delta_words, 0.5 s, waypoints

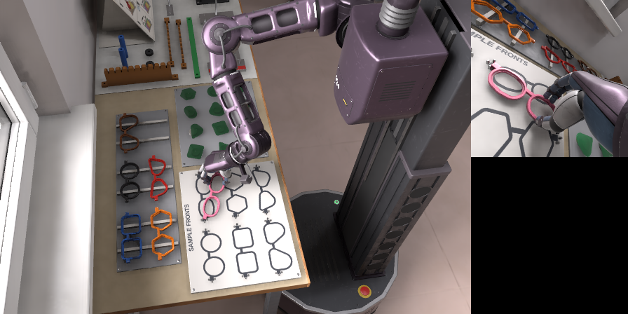R -45 1094 694, 1 100 0, -98 1 17, 31, tips 13 17 105, 20 61 105, 5 61 105, -9 35 50, -18 34 45. Base. Camera 1119, 0 82 58, 100 -1 0

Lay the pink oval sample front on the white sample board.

R left 5 up 1 away 1 ccw 2 close 12t501507499i499494500m500495500r500500500l500500500
